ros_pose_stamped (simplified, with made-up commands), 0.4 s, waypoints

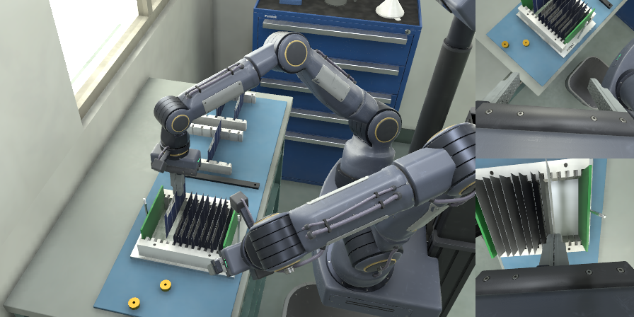R 525 100 150, 0 8 -100, 100 -1 0, 0. L 310 352 272, 33 -42 -85, -79 -61 0, 110. Base. Camera 197 908 1058, 16 -72 -68, -98 -22 0
right_pose: {position: {x: 0.5249, y: 0.0999, z: 0.1503}, orientation: {x: -0.709, y: -0.704, z: -0.028, w: 0.027}}
right_gripper: {position: 0.0000}
left_pose: {position: {x: 0.3098, y: 0.3519, z: 0.2717}, orientation: {x: 0.863, y: -0.422, z: 0.248, w: 0.123}}
left_gripper: {position: 0.1100}
base: {forward: 0.0000, left: 0.0000, turn_left: 0.000}

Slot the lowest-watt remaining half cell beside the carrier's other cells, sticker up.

right_pose: {position: {x: 0.5253, y: 0.0980, z: 0.1463}, orientation: {x: -0.709, y: -0.704, z: -0.028, w: 0.027}}
left_pose: {position: {x: 0.3097, y: 0.3517, z: 0.2718}, orientation: {x: 0.863, y: -0.422, z: 0.248, w: 0.122}}
base: {forward: 0.0002, left: 0.0009, turn_left: 0.001}
